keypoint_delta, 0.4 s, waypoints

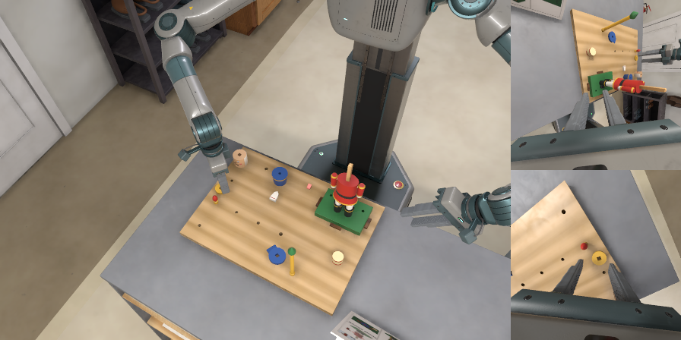R -195 1190 793, 4 100 -2, -32 3 95, 59. L 327 1059 569, -57 75 34, -67 -66 34, 33. Base. Camera 2101, -6 82 57, 100 7 0

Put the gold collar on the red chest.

R495504500494502506489497504 L501498499504505501503503496 B500500500
